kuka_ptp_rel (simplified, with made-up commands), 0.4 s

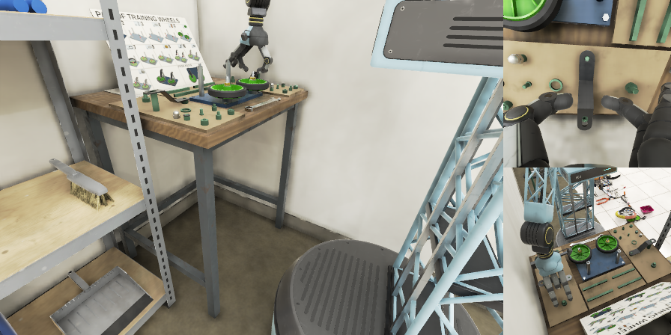R joints 30 49 -5 90 9 39 -38, 686 -417 865, 5 0 -100, 100 -4 5, 46, tips 0 -35 158, 30 124 157, 0 34 160, -30 124 157. Torso joints 525. Base. Camera 149 586 1012, 40 -78 -49, -88 -48 3

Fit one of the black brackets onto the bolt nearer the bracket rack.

PTP_REL {A1 0.08, A2 0.74, A3 0.09, A4 -0.28, A5 0.04, A6 -0.41, A7 -0.04}
GRIP(45.0)
SET_middle({middle_x 0.0, middle_y -1.6, middle_z -0.4})
